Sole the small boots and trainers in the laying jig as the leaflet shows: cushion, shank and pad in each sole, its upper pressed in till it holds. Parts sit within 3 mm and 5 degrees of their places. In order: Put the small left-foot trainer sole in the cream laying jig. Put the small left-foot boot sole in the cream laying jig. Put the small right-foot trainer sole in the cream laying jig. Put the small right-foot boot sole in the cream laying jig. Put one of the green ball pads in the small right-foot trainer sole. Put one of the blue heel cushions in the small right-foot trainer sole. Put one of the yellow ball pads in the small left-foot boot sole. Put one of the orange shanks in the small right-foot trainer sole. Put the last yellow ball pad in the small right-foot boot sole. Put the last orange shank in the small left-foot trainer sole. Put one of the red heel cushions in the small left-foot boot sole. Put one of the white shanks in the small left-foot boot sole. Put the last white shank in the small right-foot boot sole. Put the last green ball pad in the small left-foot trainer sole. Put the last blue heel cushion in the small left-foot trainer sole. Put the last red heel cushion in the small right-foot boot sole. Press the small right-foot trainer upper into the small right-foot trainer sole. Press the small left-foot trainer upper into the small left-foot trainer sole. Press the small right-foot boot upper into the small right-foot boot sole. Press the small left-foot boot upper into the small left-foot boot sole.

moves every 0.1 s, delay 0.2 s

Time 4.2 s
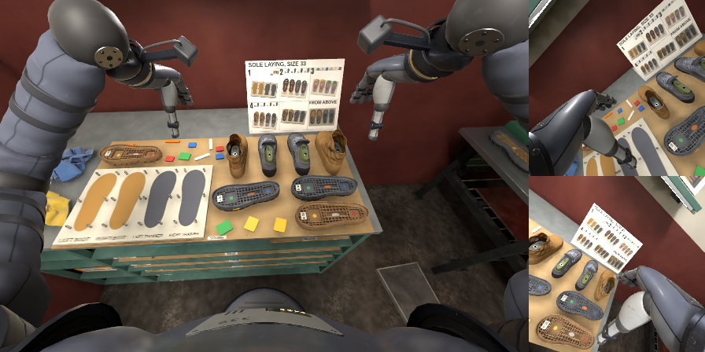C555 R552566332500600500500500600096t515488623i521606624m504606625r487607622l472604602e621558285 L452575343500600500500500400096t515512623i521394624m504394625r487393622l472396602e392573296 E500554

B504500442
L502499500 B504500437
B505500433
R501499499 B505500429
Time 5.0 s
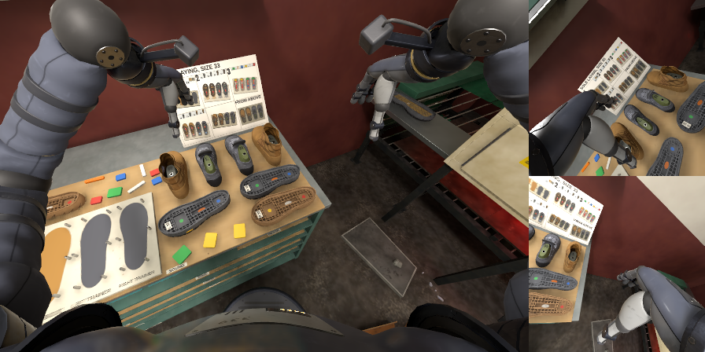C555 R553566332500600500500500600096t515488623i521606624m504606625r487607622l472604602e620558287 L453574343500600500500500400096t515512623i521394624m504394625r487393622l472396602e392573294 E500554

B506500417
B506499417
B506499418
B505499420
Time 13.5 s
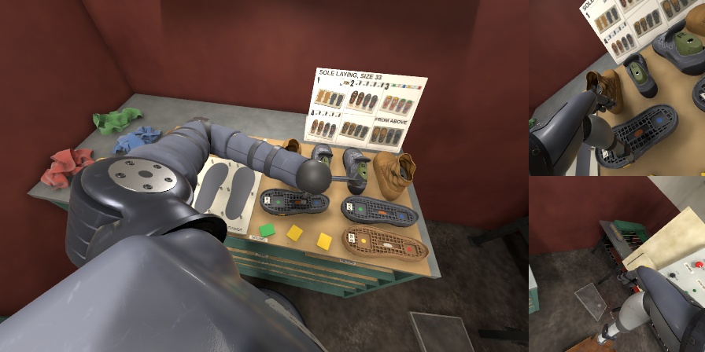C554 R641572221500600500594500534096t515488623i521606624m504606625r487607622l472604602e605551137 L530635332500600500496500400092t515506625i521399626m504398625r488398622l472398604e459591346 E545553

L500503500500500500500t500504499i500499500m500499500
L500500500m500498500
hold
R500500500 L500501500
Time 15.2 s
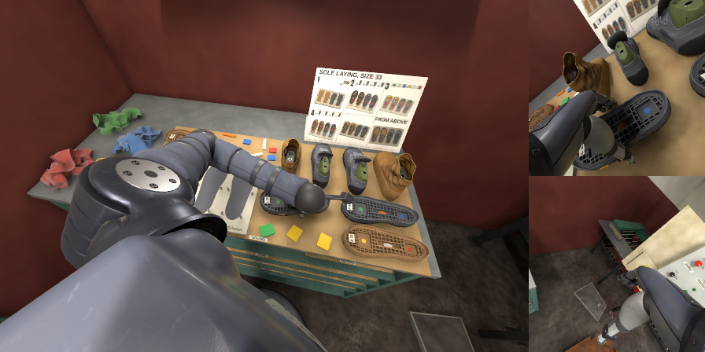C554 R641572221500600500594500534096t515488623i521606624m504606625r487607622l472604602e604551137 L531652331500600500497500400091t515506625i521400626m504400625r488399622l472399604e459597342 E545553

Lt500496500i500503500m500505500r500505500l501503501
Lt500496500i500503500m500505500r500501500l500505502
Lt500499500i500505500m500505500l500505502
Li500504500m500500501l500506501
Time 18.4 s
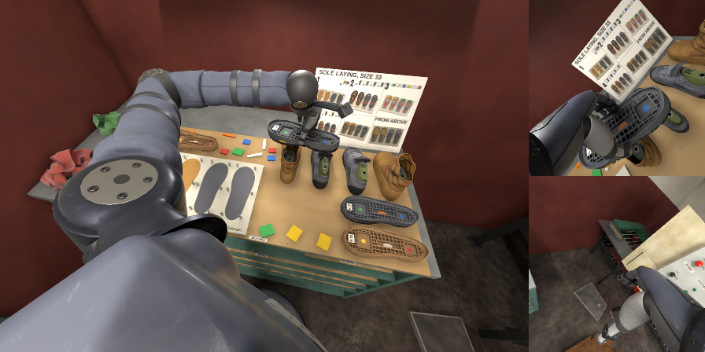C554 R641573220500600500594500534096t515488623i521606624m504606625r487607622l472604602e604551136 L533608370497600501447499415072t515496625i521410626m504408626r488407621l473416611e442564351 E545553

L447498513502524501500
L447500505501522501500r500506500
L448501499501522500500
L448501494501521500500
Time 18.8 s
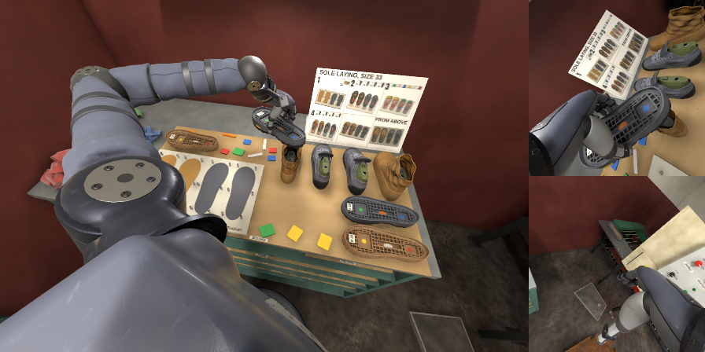C554 R641572220500600500594500534096t515488623i521606624m504606625r487607622l472604602e604551136 L508608378497600505417500444072t515496625i521410626m504408626r488408621l473416611e413556337 E545553

L448500489501520501500r500505501e466485465
L449501484501520501500e469489463
L450501480501519500500
L452501475500518501500
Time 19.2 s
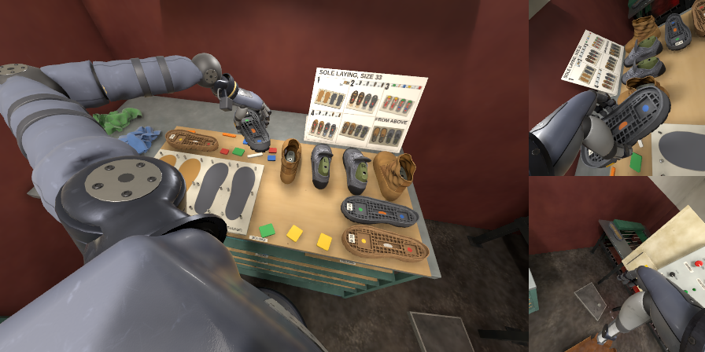C554 R641572220500600500594500534096t515488623i521606624m504606625r487607622l472604602e604551136 L488608375498600507405501469072t515496625i521410626m504408626r488410621l473415610e401550325 E545553

L455500471500518501500
L457502468500518501500t502464495i499522499r500504500
L458505466500517501500
L461513468500515500500
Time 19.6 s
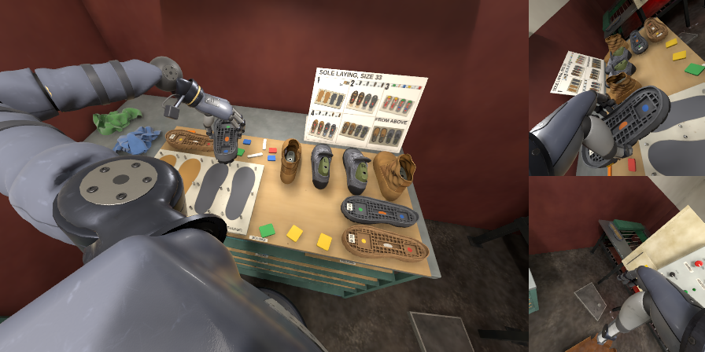C554 R641572221500600500594500534096t515488623i521606624m504606625r487607622l472604602e604551136 L465608363501600510400501499072t515496625i521410626m504408626r488410622l473415610e388545304 E545553

L466524472500514500500
L474537478500511501500e496509486
L482545486500507501500
L489548492499504500500
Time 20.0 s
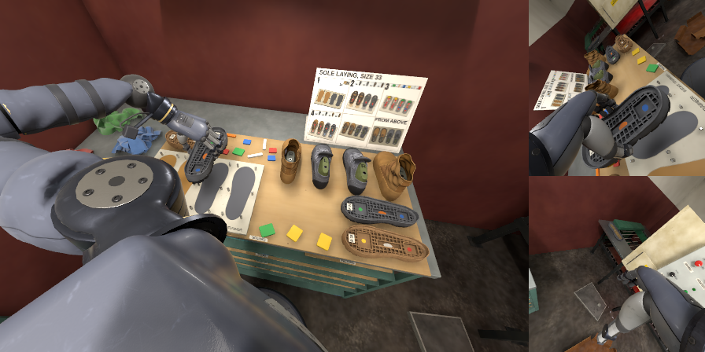C554 R641572221500600500594500534096t515488623i521606624m504606625r487607622l472604602e604551137 L451616352503599511402501518072t515496625i521410626m504408626r487410622l473415610e384546293 E545553

L495546496
L499536498
L500523499
L500511499
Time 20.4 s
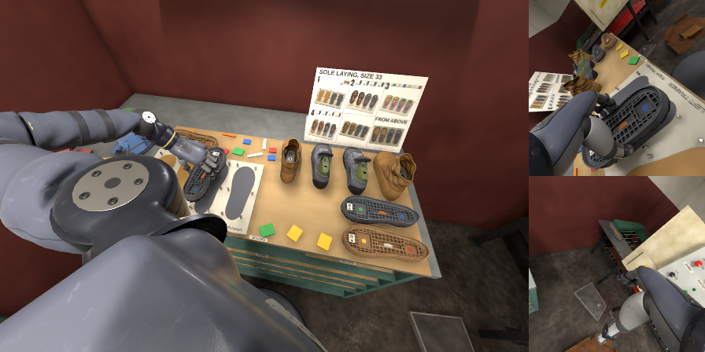C554 R641572220500600500594500534096t515488623i521606624m504606625r487607622l472604602e605551136 L447638348504599510403502523072t515496625i521410626m504408626r487410622l473415610e385551296 E545553

hold
hold
hold
L501503495505499499500
L503508491510499498500
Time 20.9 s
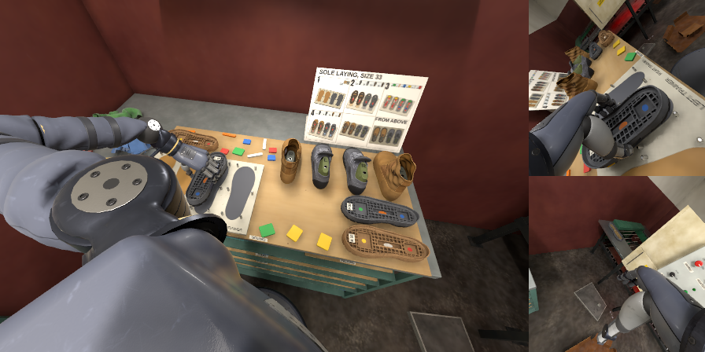C554 R641572221500600500594500534096t515488623i521606624m504606625r487607622l472604602e604551137 L447641348504599510403501523072t515496625i521410626m504408626r487410622l473415610e385552297 E545553

L503511492508499498500
L502513495504499498500
L501513498
L500510500501500500500
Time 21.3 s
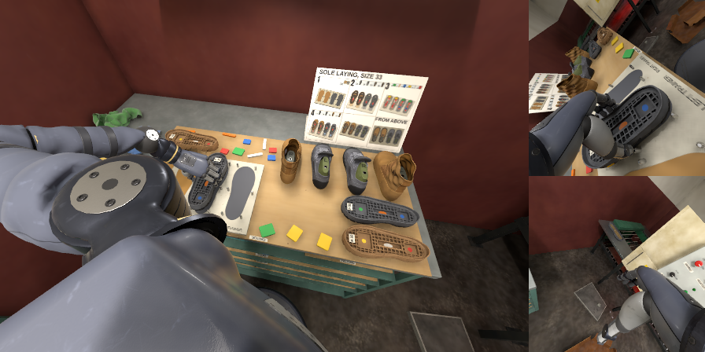C554 R641572221500600500594500534096t515488623i521606624m504606625r487607622l472604602e605551137 L448645346506598520402501521072t515496625i520410626m504408626r487411622l473414610e384554293 E545553

L499505500
hold
hold
hold
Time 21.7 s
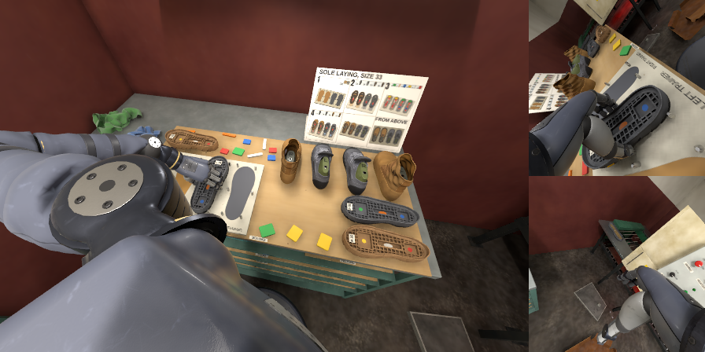C554 R641572220500600500594500534096t515488623i521606624m504606625r487607622l472604602e604551136 L448648346506598521402502521072t515496625i520410626m504408626r487410622l473414610e384555293 E545553

L500501500t501472497i500517499m500509499l499497499
Lt500491500i500506500m500503500r500501500l500499500
Lt500501500i500499500m500499500r500499500
Lt500502500i500498500m500498500r500497500l500498499
Lt500503500i500497500m500497500r500496500l500497499
Lt500503500i500496500m500496500r500494500l500496499
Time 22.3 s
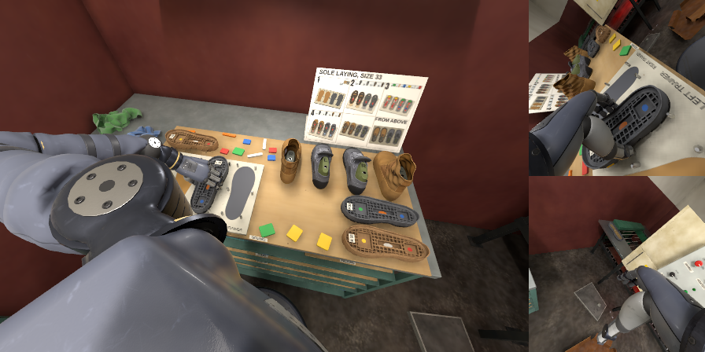C554 R641572221500600500594500534096t515488623i521606624m504606625r487607622l472604602e604551137 L448648346506598521402502521075t515498625i520409625m504407626r487411621l473413610e384555293 E545553

Lt500508500i500492500m500493500r500490500l500490496
Lr500488500l500490496
Lr500493500
Lr500498500l499494497
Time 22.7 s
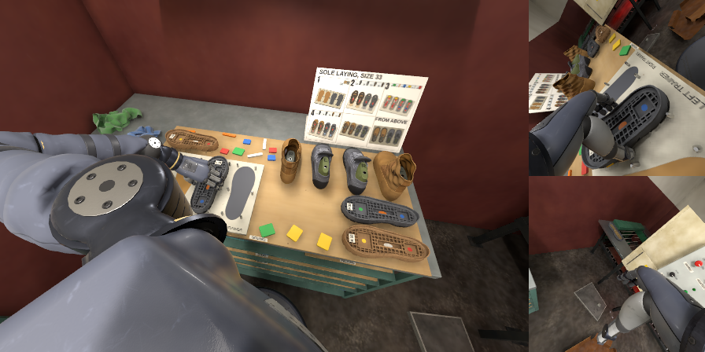C554 R641572220500600500594500534096t515488623i521606624m504606625r487607622l472604602e605551136 L448649345506598521402502521086t515503625i520403625m504402626r487404622l473408608e384555293 E545553

hold
Lr500501500
hold
hold
L500490500
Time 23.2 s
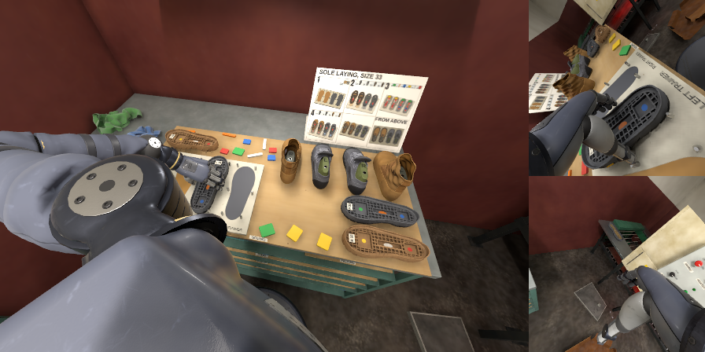C554 R641572221500600500594500534096t515488623i521606624m504606625r487607622l472604602e604551137 L448649346506598521402501521093t515507624i520399625m504399626r487398622l473402605e384555293 E545553

L500479501
L498472502499498500500
L496469508499494500500
L492478523498484500500
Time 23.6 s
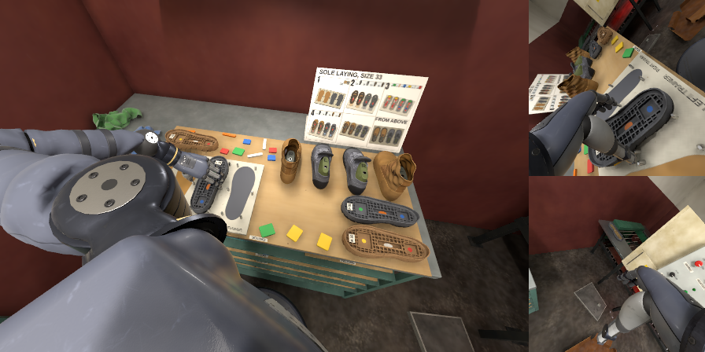C554 R641572220500600500594500534096t515488623i521606624m504606625r487607622l472604602e604551136 L448641346506598521402501520093t515507624i520399625m504399626r487398622l473402605e383552290 E545553

L487491539496473500500
L484499547495468500500
L482501549495468500500
L482501547496468499500
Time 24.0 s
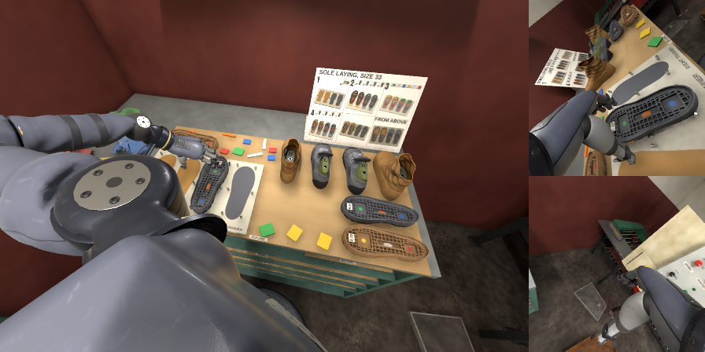C554 R641572221500600500594500534096t515488623i521606624m504606625r487607622l472604602e604551137 L443635358500598517400502491093t515507624i520399625m504399626r487398622l473402605e384549291 E545553

L482501545497467499500
L482502545497467499500
L482502546497467498500
L482503547497467497500
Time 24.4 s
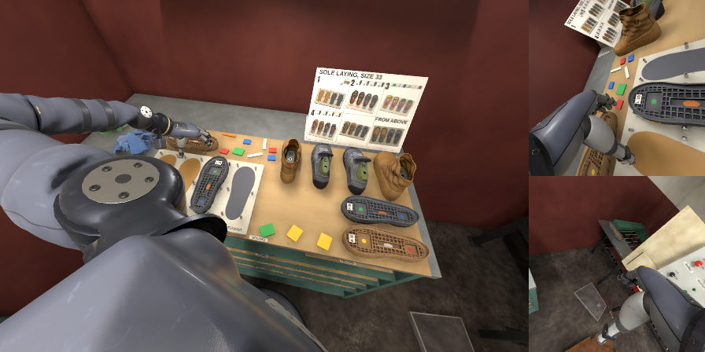C554 R641572221500600500594500534096t515488623i521606624m504606625r487607622l472604602e604551137 L434636381495600507421500439093t515507624i520399625m504399626r487398622l473402605e389544305 E545553

L483504545498468497500
L484503543498469497500
L485503539499472497500i501500500
L488506527500481498500
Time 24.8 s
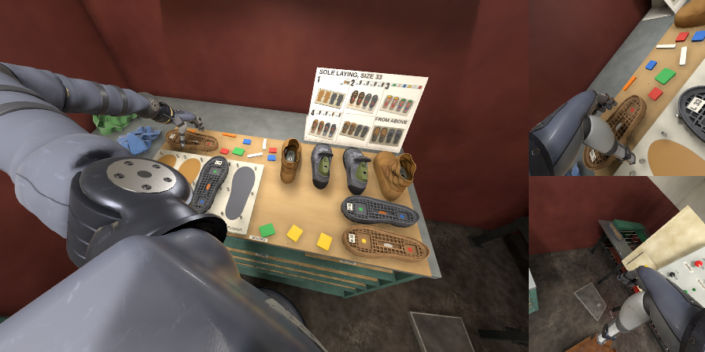C554 R641572220500600500594500534096t515488623i521606624m504606625r487607622l472604602e604551136 L428637398497600501454500411093t515507624i520399625m504399626r487398622l473402605e395540315 E545553

L492509514500489499500
L495506506
hold
hold
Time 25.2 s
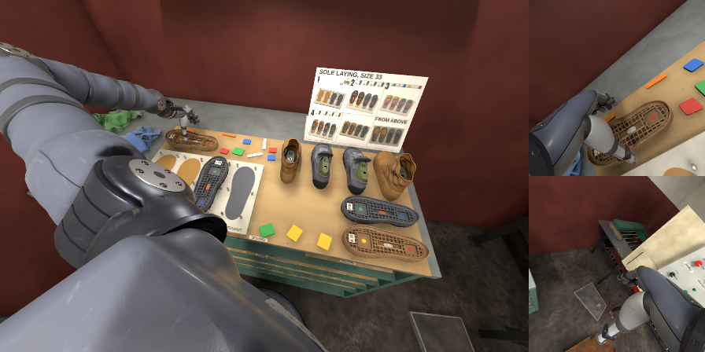C554 R641572220500600500594500534096t515488623i521606624m504606625r487607622l472604602e604551136 L424639408501600500478500402093t515507625i521399625m504399626r487398622l473402605e401542324 E545553

hold
L500508500
L500516500
L499520501
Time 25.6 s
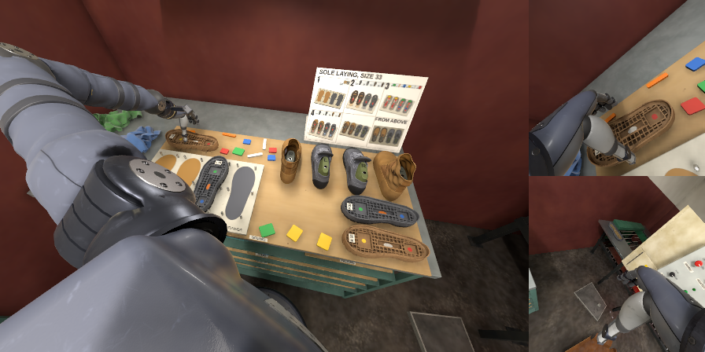C554 R641572221500600500594500534096t515488623i521606624m504606625r487607622l472604602e604551137 L423640409500600500478500402093t515507625i521399625m504399626r487398622l473401605e401542325 E545553

L499521501
L500518501
L500515500
L500508500
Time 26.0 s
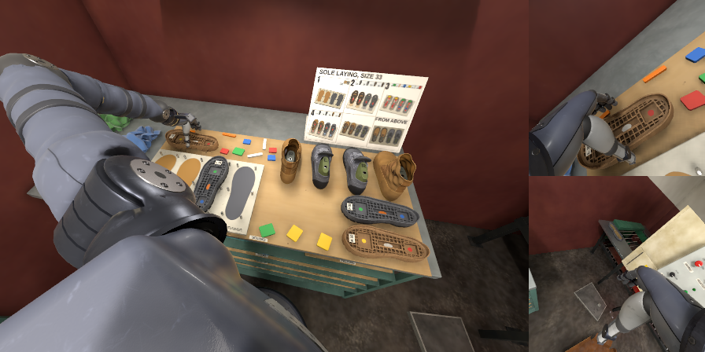C554 R641572220500600500594500534096t515488623i521606624m504606625r487607622l472604602e605551136 L424649409500600500478500402093t515507625i521399625m504399626r487398622l473401605e403547327 E545553

hold
hold
Lt500497500i500505500m500503499r500504500l500505502
Lt500496500m500504499r500505500
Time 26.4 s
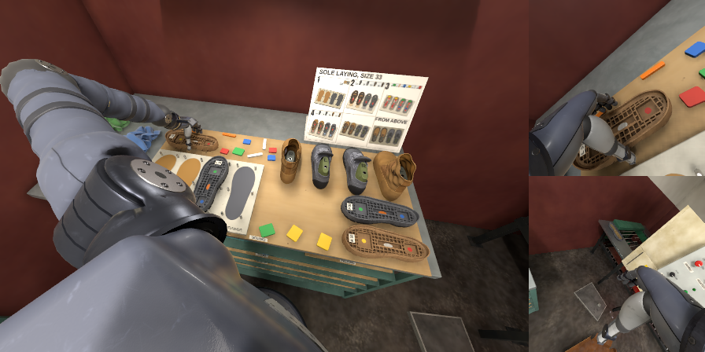C554 R641572221500600500594500534096t515488623i521606624m504606625r487607622l472604602e604551136 L424652409500600500478500402093t515507625i521399625m504399626r487398622l473401605e404549329 E545553

Lt500496500i500505500m500504500r500505500l500505502
Lt500496500i500505500m500506500r500505500l499506501
Lt500496500i500505500r500505500l499505501
Lt500496500i500505500m500505500r500505500l499502500
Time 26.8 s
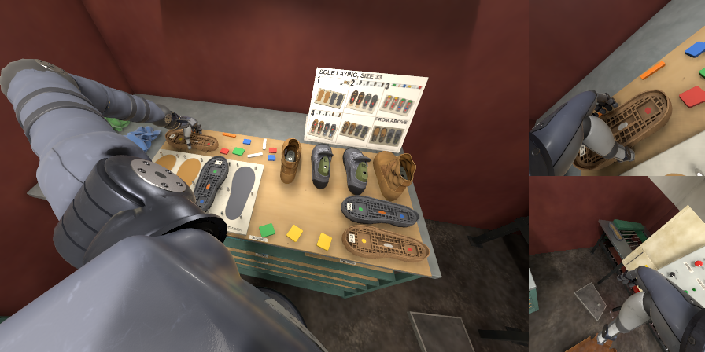C554 R641572220500600500594500534096t515488623i521606624m504606625r487607622l472604602e604551136 L424652409500600500478500402084t515503625i521405625m504403625r487403622l473410609e404549329 E545553

Lt500497500i500505500m500505500r501500500l499498499
Lt500501500i500505500m500505500r500499500l499497498
Lt500494500i500503500m500501500r500502500l499495498
Lt500478500i499509500m500504500
Lt501463498i499516500m500507500r500505500
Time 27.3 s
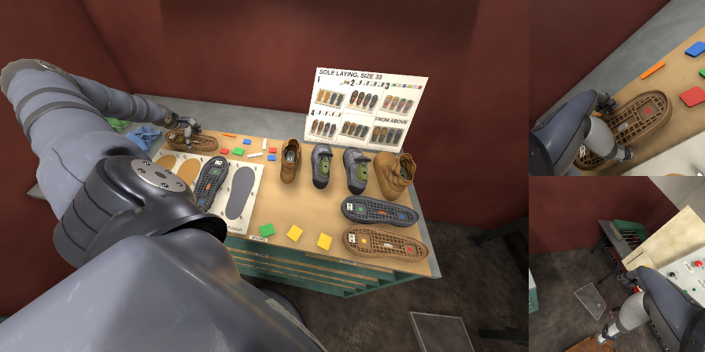C554 R641572220500600500594500534096t515488623i521606624m504606625r487607622l472604602e604551136 L424652409500600500478500402076t515501624i521411625m504409625r488405621l473418611e404549329 E545553

Lt501461496i499519499m500510499r500506501
Li500521499m500512499l499498499
Ll499498499
L500499501r501506500l499498498
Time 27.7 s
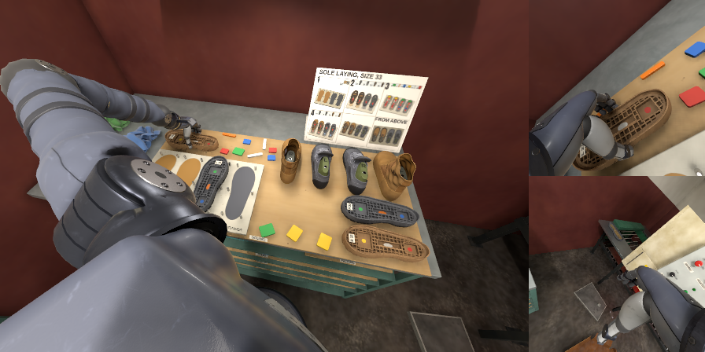C554 R641572221500600500594500534096t515488623i521606624m504606625r487607622l472604602e604551137 L424652409500600500478500402073t516497625i521411625m504409625r487406622l473416611e404549329 E545553

L500494501
L500487500
L500479500
L500475499
L500478499
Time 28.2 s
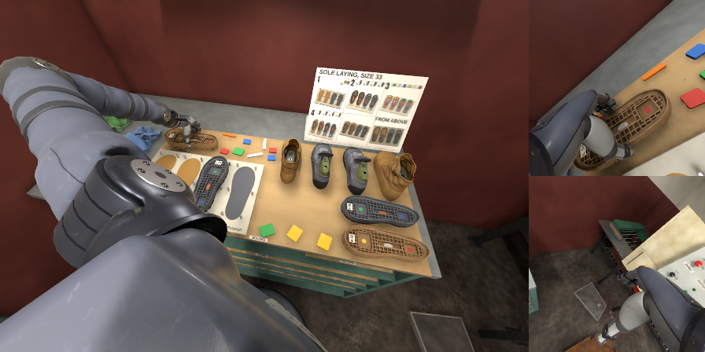C554 R641572220500600500594500534096t515488623i521606624m504606625r487607622l472604602e605551136 L424648409500600500478500402073t516498625i521411625m504409625r487406622l472415609e403546327 E545553

L500483501t499463495m501512499
L500491501
hold
hold
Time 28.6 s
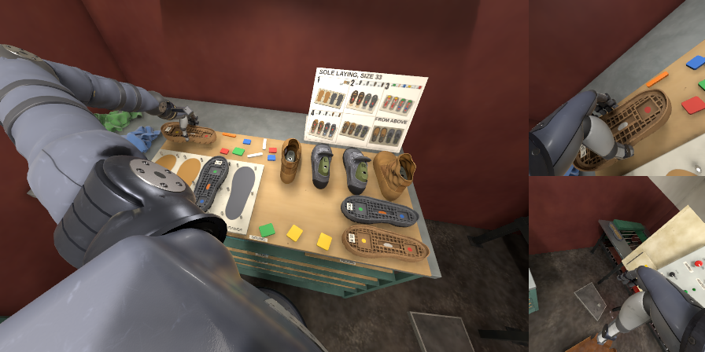C554 R641572221500600500594500534096t515488623i521606624m504606625r487607622l472604602e604551137 L423640409500600500478500402072t516498625i521411625m504409625r487406622l472415609e402543325 E545553

L500500499
hold
L499499498500501501500
L496498493500506501500
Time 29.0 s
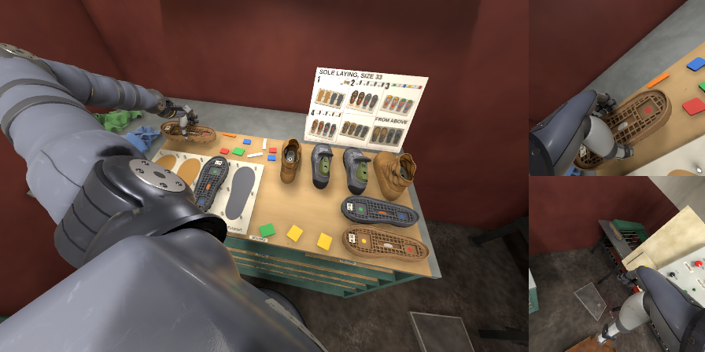C554 R641572220500600500594500534096t515488623i521606624m504606625r487607622l472604602e605551136 L423640409500600500478500402072t516498625i521411625m504409625r488406621l472415609e402542325 E545553

L492497486500512500500
L489496482500516500500
L488496479500518500500
L488496477500519500500
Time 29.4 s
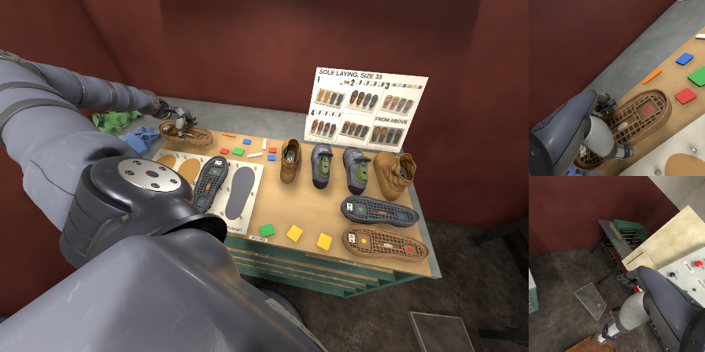C554 R641572220500600500594500534096t515488623i521606624m504606625r487607622l472604602e604551136 L421639405500600500466500406072t516498625i521411625m504409625r488406621l472415609e399542321 E545553

L485496473500524500500
L481496467500530500500
L478495463500532500500
L476495462500533500500
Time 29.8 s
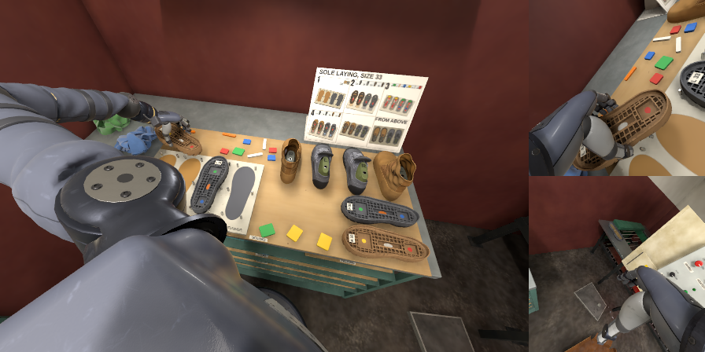C554 R641572220500600500594500534096t515488623i521606624m504606625r487607622l472604602e604551136 L413637391500600500432500427072t516498625i521411625m504409625r488406621l472415609e390549308 E545553

L476494463500533500500
L477494464500533500500
L477495463500533501500
L476497462499533501500e499498496
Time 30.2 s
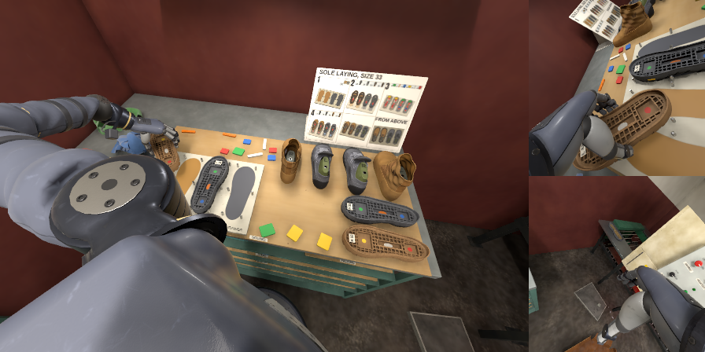C554 R641572221500600500594500534096t515488623i521606624m504606625r487607622l472604602e605551137 L405635377500600501407501462072t516497625i521411625m504409625r488406621l472415609e387553301 E545553

L478501464499531501500e499497500
L481506468499528501500
L487512480499518501500
L495517493499508501500
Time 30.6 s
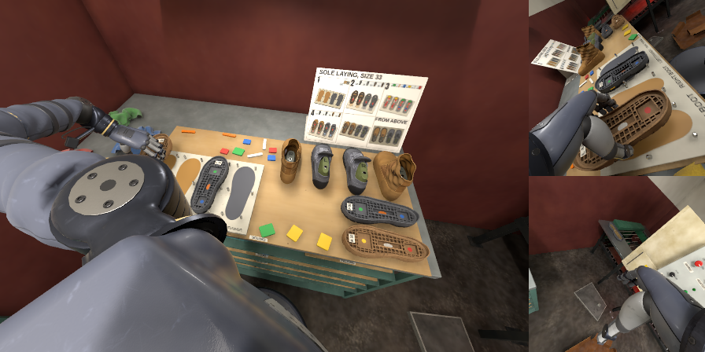C554 R641572221500600500594500534096t515488623i521606624m504606625r487607622l472604602e605551137 L395635361501600501400501510072t516497625i521411625m504409625r488406621l472415609e386554298 E545553

L499513499
hold
hold
hold
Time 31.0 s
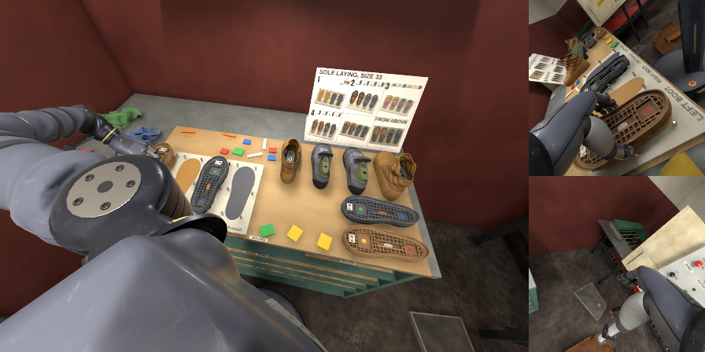C554 R641572220500600500594500534096t515488623i521606624m504606625r487607622l472604602e605551136 L393641357501600500402501521072t516497625i521411625m504409625r488406621l472415609e386556300 E545553

hold
hold
L500506501
L501513501501500499500
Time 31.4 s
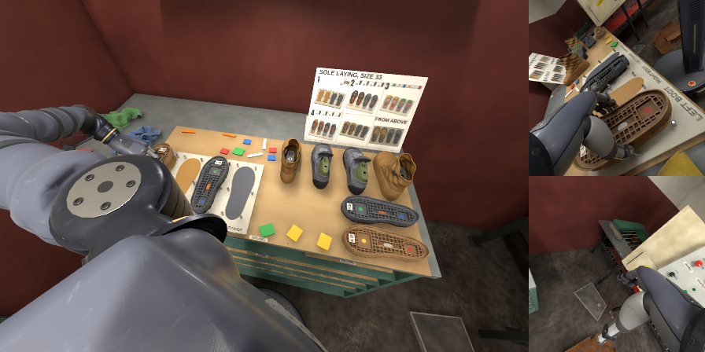C554 R641572221500600500594500534096t515488623i521606624m504606625r487607622l472604602e604551137 L393641357500600500402500521072t516497625i521411625m504409625r488406621l472415609e386556300 E545553

L501514501
L500513501
L500511500
L500508500
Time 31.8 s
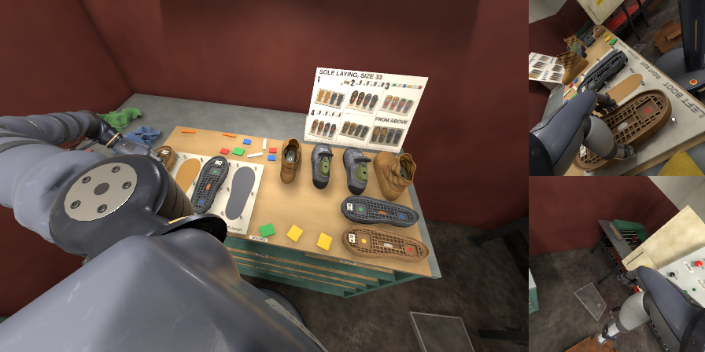C554 R641572220500600500594500534096t515488623i521606624m504606625r487607622l472604602e605551136 L393646358501600501402501521072t516498625i521411625m504409625r488406621l472415609e387558302 E545553

hold
hold
L500502500
hold
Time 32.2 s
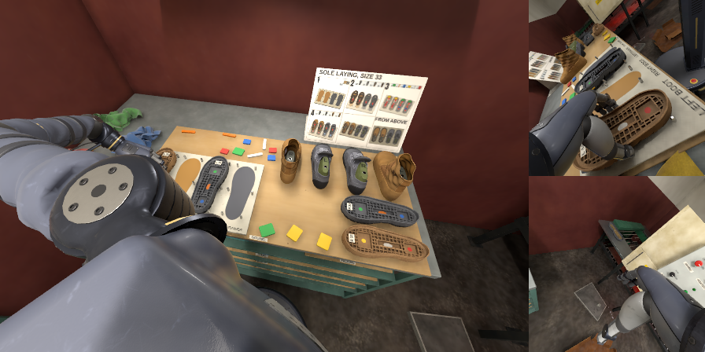C554 R641572221500600500594500534096t515488623i521606624m504606625r487607622l472604602e604551137 L393649358501600501402501521072t516498625i521411625m504409625r488406621l472415609e388560304 E545553

Lt500471498i500516499m500509499r500505500
Lt500490500i500505500m500503500r500502500
Lt500501500i500499500m500499500r500499500l500499500
Lt500502500i500498500m500498500r500497500l500497500
Lt500502500i500496500m500496500r500496500l501498500
Lt500503500i500496500m500495500r500495500l500496500
Lt500507500i500492501m500491500r500493500l500490497
Lt499506500m500493500r500496500l500490496
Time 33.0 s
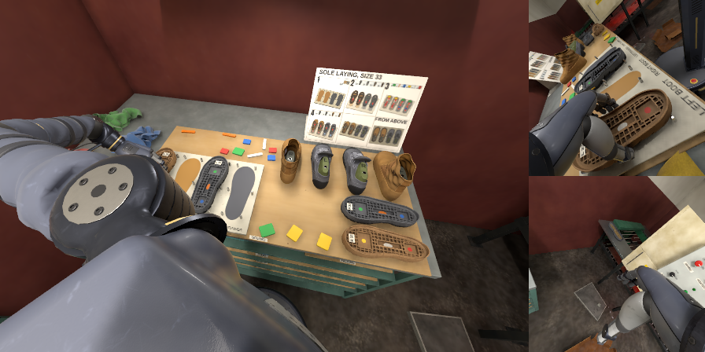C554 R641572220500600500594500534096t515488623i521606624m504606625r487607622l472604602e604551136 L393649358501600501402501521081t516502624i521407625m504405625r488402621l472411609e388560303 E545553

Li500495500m500496500l500491496
hold
hold
hold
